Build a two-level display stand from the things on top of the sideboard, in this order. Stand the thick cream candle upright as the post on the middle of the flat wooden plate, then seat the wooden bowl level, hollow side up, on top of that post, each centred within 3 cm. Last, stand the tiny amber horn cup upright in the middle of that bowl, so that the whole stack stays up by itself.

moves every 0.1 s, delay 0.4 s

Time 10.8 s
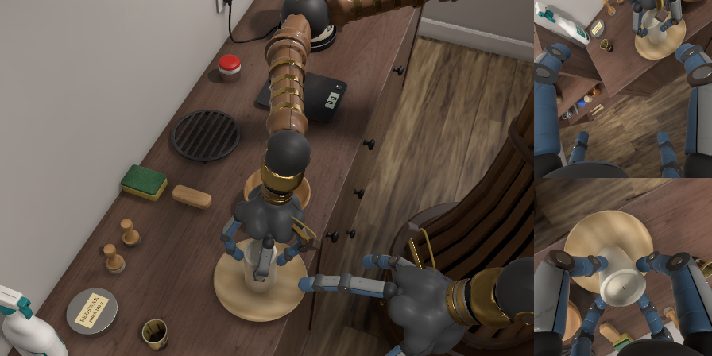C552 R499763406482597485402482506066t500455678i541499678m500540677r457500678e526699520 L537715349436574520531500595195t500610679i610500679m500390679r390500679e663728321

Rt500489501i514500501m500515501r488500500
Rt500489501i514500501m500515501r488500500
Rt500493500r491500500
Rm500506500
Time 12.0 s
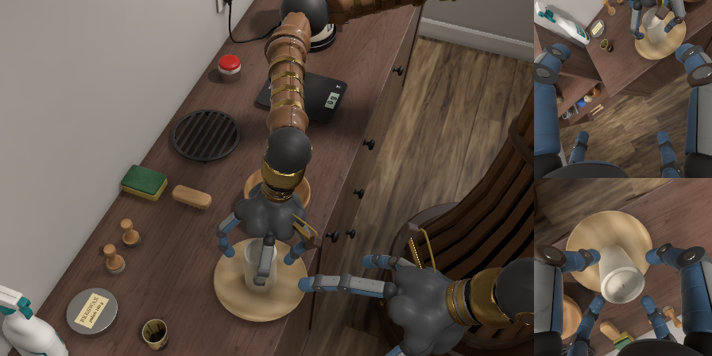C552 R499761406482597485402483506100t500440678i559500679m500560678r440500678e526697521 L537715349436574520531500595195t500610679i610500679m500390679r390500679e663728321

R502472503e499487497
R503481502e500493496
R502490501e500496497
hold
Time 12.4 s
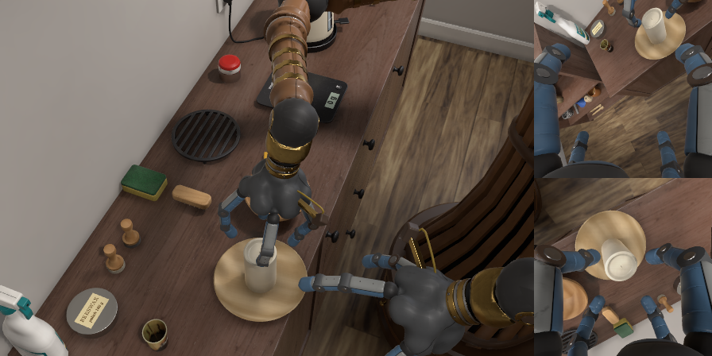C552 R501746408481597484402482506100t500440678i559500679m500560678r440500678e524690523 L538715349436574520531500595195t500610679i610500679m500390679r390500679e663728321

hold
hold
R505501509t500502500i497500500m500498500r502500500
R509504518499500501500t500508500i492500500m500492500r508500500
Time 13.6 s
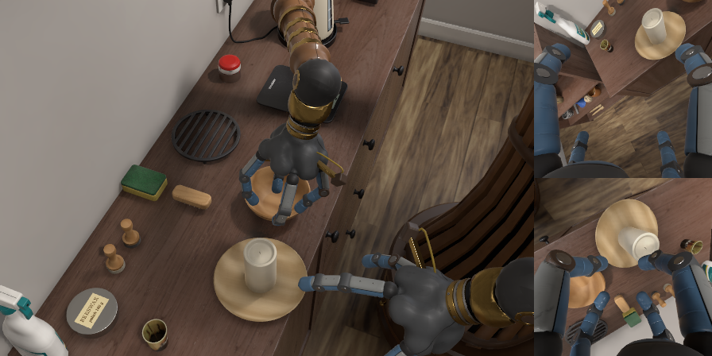C552 R510742427476595479403477506069t500457679i543500679m500545679r455500679e525691542 L537715349436574521531500595195t500610679i610500679m500390679r390500679e663728321

R522509551497499504500t500501499i497500499m500498499r502500499
R522510551496499504500t500505498i493500497m500493498r507500498e537517557
R520515549496500504500t500500501i499500500m500500501r500500501e542517557
R518520544496500503500t500502500i497500499m500497499r502500499
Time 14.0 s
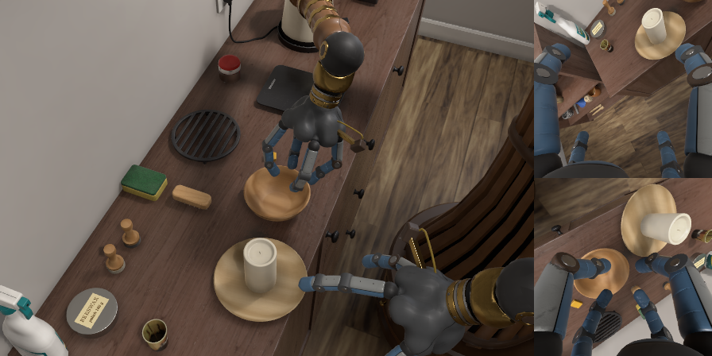C552 R518746446471592473404472506060t500461679i539500679m500540678r460500678e532698568 L538715349436574521531500595195t500610679i610500679m500390679r390500679e663728321

R511526530497499503500t500497501i504500502m500503501r497500501
R504530516498499502500m500502501r498500501
R499527504499500501500
R497519499499500501500e507510501
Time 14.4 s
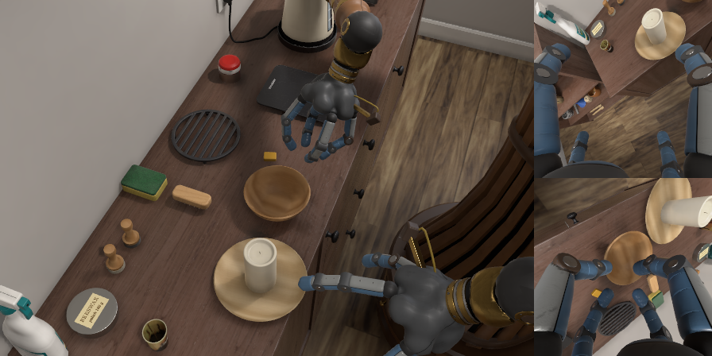C552 R528752470464587466407465507054t500463678i535500677m500537678r463500678e549706594 L538715349436574521531500595195t500610679i610500679m500390679r390500679e663728321

R499509498
hold
hold
hold
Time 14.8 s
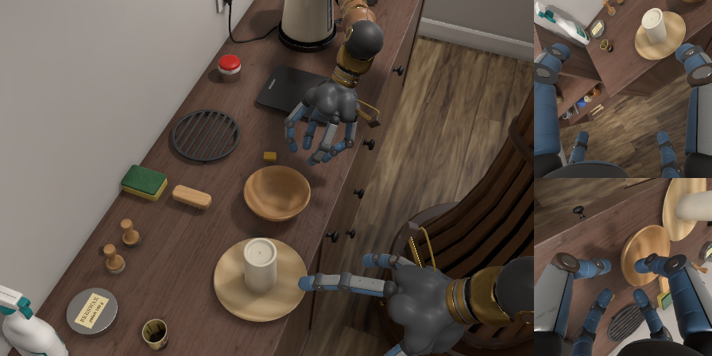C552 R529763476462585463408462508058t500461679i538500679m500539679r462500679e563716605 L537715349436574520531500595195t500610679i610500679m500390679r390500679e663728321

hold
hold
hold
R501500499
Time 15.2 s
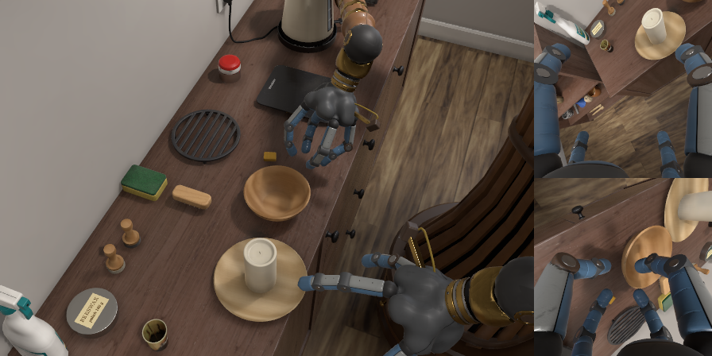C552 R528765476462584462408462508058t500461679i538500679m500539679r461500679e564717605 L537715349436574520531500595195t500610679i610500679m500390679r390500679e663728321

hold
hold
R501499501
hold
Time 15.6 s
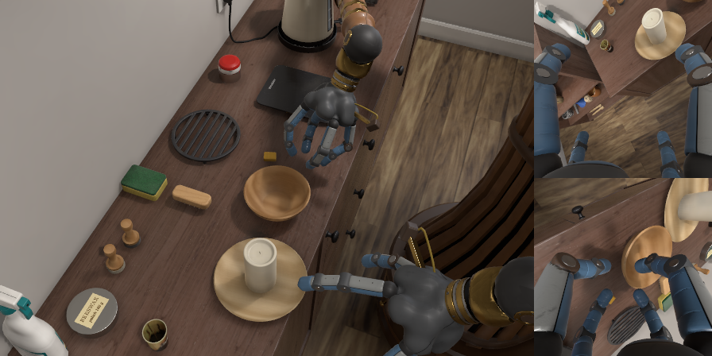C552 R528765476462584462408462508058t500461679i538500679m500539679r461500679e564717605 L537715349436574520531500595195t500610679i610500679m500390679r390500679e663728321

R499502499
R497507497
R494513495
R491519493
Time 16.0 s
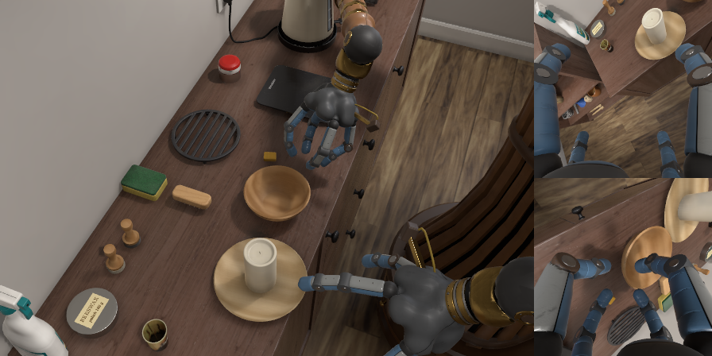C552 R528765475462584462408462507058t500461679i538500679m500539679r461500679e563717605 L537715349436574520531500595195t500610679i610500679m500390679r390500679e663728321

R490522492
R491522493e497509491
R492517494
R495512496
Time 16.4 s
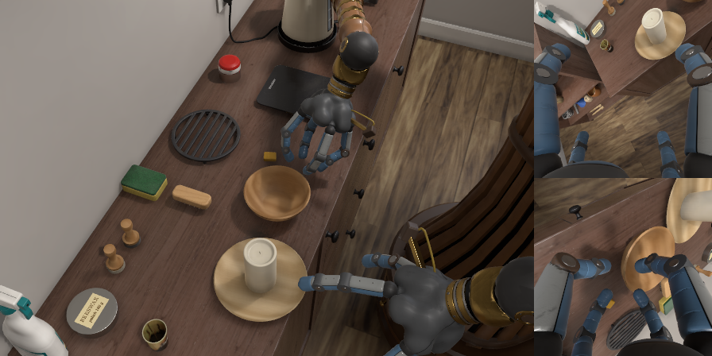C552 R526770473462584462408462507058t500461679i538500679m500539679r461500679e563719604 L537715349436574520531500595195t500610679i610500679m500390679r390500679e663728321

R497506498
R499502499
hold
hold
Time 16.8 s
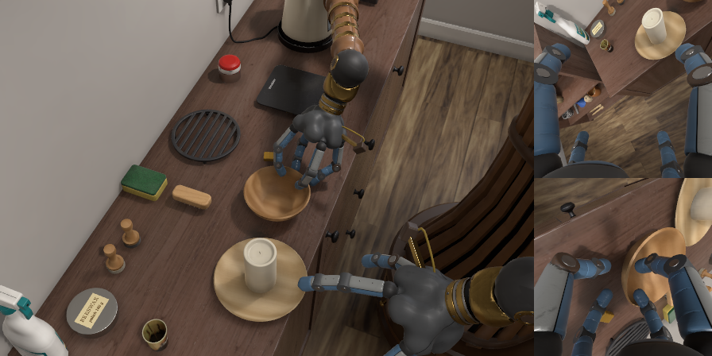C552 R522779470462585462408462507058t500461679i538500679m500539679r461500679e562723600 L537715349436574520531500595195t500610679i610500679m500390679r390500679e663728321

hold
Rt500504500i495500500m500495500r505500500
hold
Rt500504500i495500500m500495500r505500500
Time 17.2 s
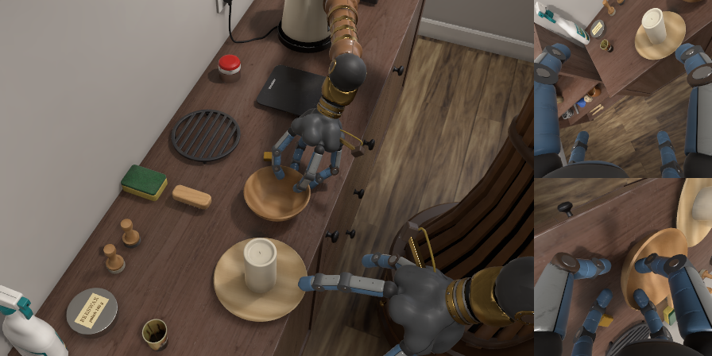C552 R521780470462584462408462507058t500461679i538500679m500539679r461500679e562724599 L537715349436574520531500595195t500610679i610500679m500390679r390500679e663728321

Rt500504500i495500500m500495500r505500500
Rt500504500i495500500m500495500r505500500
Rt500504500i495500500m500495500r505500500
Rt500504500i495500500m500495500r505500500
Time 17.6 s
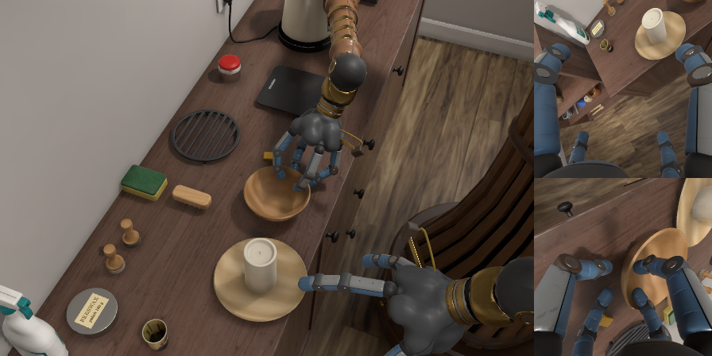C552 R521780470462584462408462507051t500465679i534500679m500535679r465500679e562724599 L537715349436574520531500595195t500610679i610500679m500390679r390500679e663728321

Rt500504500i494500500m500495500r505500500
Rt500504500i494500500m500495500r505500500
Rt500504501i494500500m500494500r506500500
Rt500504501i494500500m500494500r506500500
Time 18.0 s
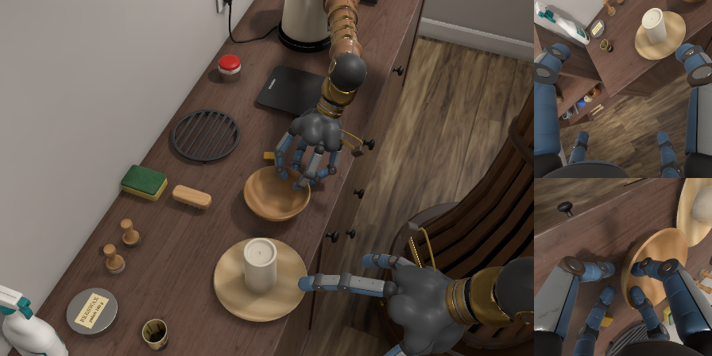C552 R521780470462584462408462507040t500470679i529500679m500529679r471500679e562724599 L537715349436574520531500595195t500610679i610500679m500390679r390500679e663728321

Rt500505500i494500500m500494500r506500500
Rt500506499i494500499m500494499r506500499
Rt500506499i493500499m500493499r506500499
Rt500505500i494500500m500494500r506500500
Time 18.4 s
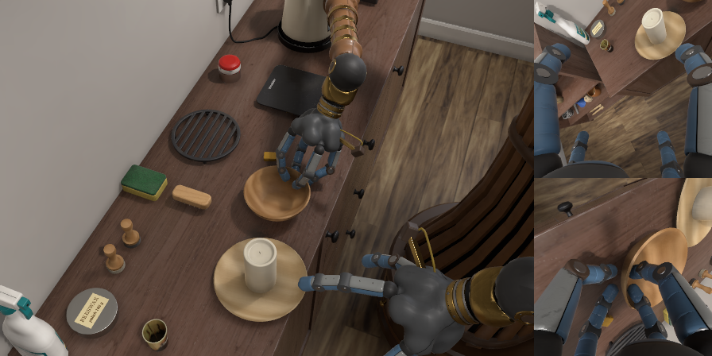C552 R521780470462584462408462507029t500475679i522500679m500523679r477500679e562724599 L537715349436574520531500595195t500610679i610500679m500390679r390500679e663728321

Rt500504501i500499500m500494500r500501500
Rt500505500m499493499r500500499
R501500501t500500499m499492499
Rt500499499i500499499m499492498
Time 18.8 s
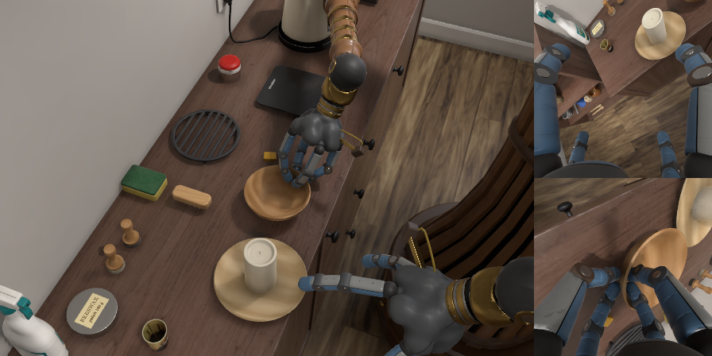C552 R521780470462584462408462507017t500481679i516500679m500517679r483500679e562724599 L537715349436574520531500595195t500610679i610500679m500390679r390500679e663728321

Rt500508496i490499495m498491494r509501495
Rt500518491i477500486m498479485r523501487
Rt500526484i466500476m498468474r533501477
Rt500520488i472499482m498472480r527501483
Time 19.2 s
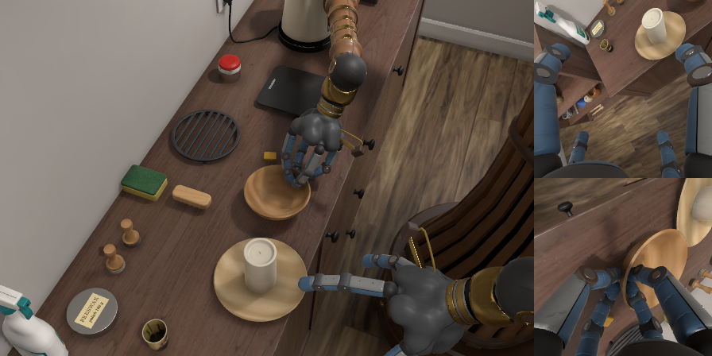C552 R521780470462584462408462507009t500483679i517500680m502512681r483499679e562724599 L537715349436574520531500595195t500610679i610500679m500390679r390500679e663728321

R501495500t500517490i475498484m498474482r523502485
R501487500
R500478498
R499472495e486486494
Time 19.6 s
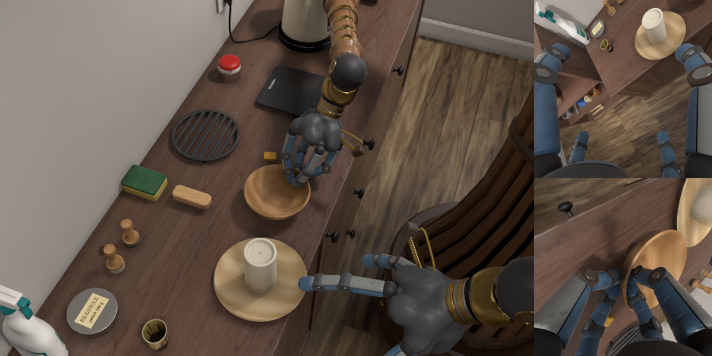C552 R521780470462584462408462507003t500487678i513501678m502510679r487498677e562724600 L537715349436574520531500595195t500610679i610500679m500390679r390500679e663728321

R500473493t500519488i471497480m498470478r526502483e484486492
R500479493t500521486i468497477m498467475r529503480e487491491
R500487495t500523484i465497474m498464471r532503477e492496493
Rr531503477e496498496
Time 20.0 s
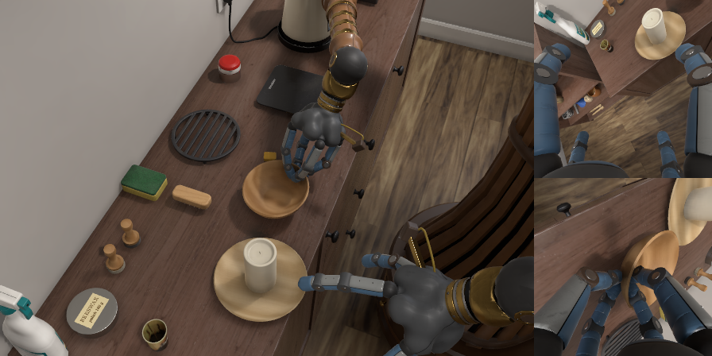C552 R521775469462585462408462508003t500488678i514502678m502510679r487498677e561722599 L537715349436574520531500595195t500610679i610500679m500390679r390500679e663728321

hold
Rr531503478
hold
R500496497
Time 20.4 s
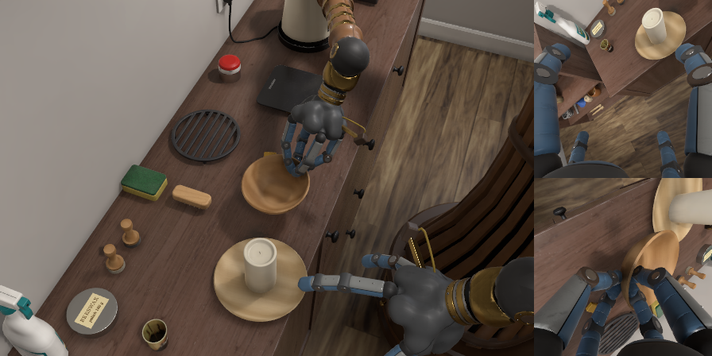C552 R521766466462585462408462507002t500488678i514502678m503510679r487498677e555718596 L537715349436574520531500595195t500610679i610500679m500390679r390500679e663728321

R500491492499501501500
R499484484498501502500i465496474m498463470r530504478
R498477476498501502500
R496472470498501503500e475491469
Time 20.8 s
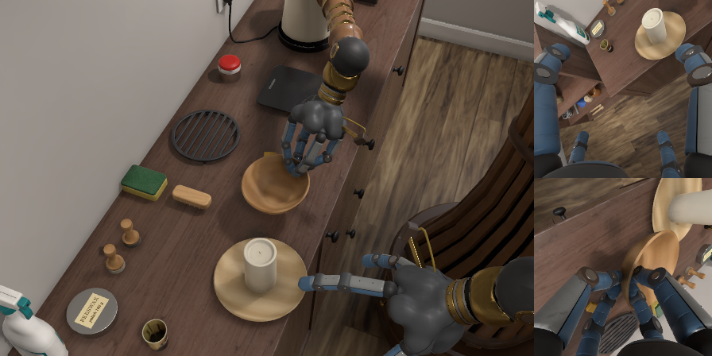C552 R521766466462585462408462507002t500488678i514502678m503510679r487498677e555718596 L537715349436574520531500595195t500610679i610500679m500390679r390500679e663728321

R495468465497501503500e473488464
R495467461497501504500e472487459
R494469459497502504500e474489456
R493473457497502504500t501522485m498463469r530505479e476488455
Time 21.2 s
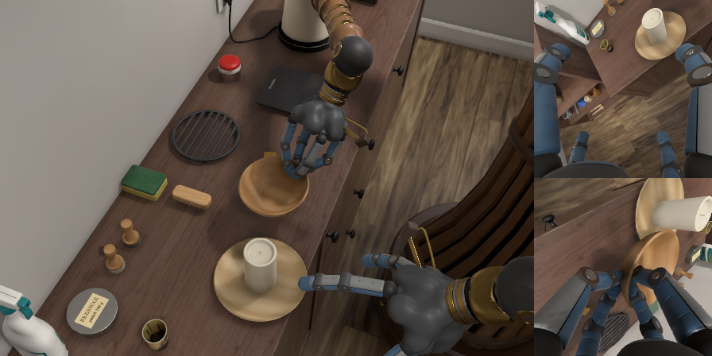C552 R520758458460583461409461510002t500488678i514502678m503510679r487498677e550717590 L537715349436574520530500595195t500610679i610500679m500390679r390500679e663728321

R494478456497501504500
R494486457497501504500
R494496462497501503500e490499464
R495502471
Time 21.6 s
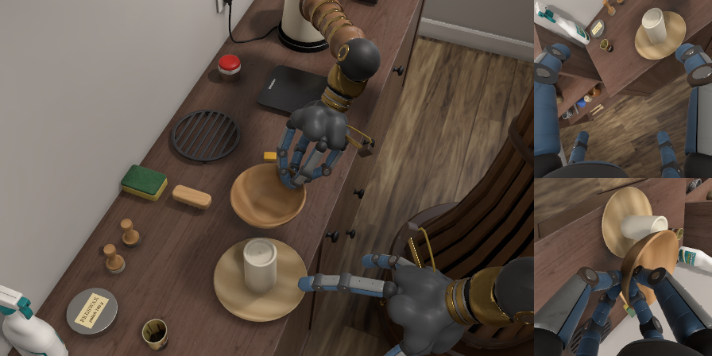C552 R516745440455580459411457513002t500488678i514502678m503510679r487498677e538711572 L537715349436574520531500595195t500610679i610500679m500390679r390500679e663728321

R497504481498500502500t501522485i465495474m498462468r529506479
R498503490
hold
R500499501
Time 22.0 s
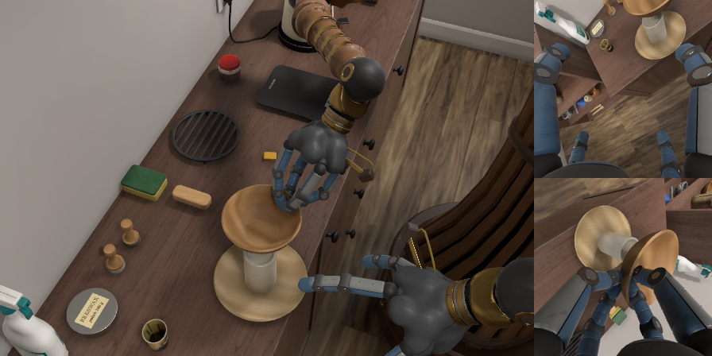C552 R513740422452577458413454516002t500488678i514502678m503510678r487498677e531708554 L537715348436574520531500595195t500610679i610500679m500390679r390500679e663728321

hold
hold
Rt501522486r529507480
hold
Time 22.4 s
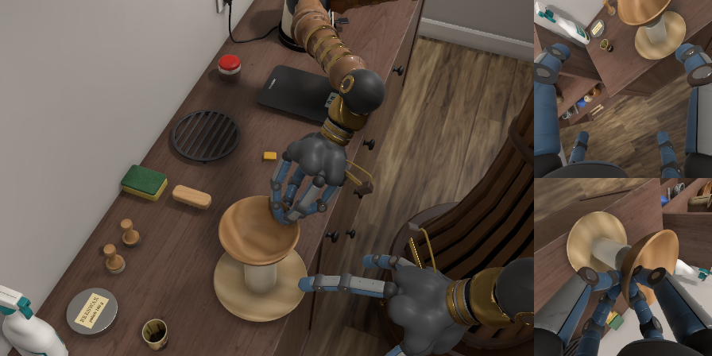C552 R512742417451576457413453516002t500488678i514501678m503510678r487498677e530709548 L538715349436574520531500595195t500610679i610500679m500390679r390500679e663728321

R501499503t501522486i465494474m498461467
Rt501522485
Rt501522485
Rt501522485r528508480
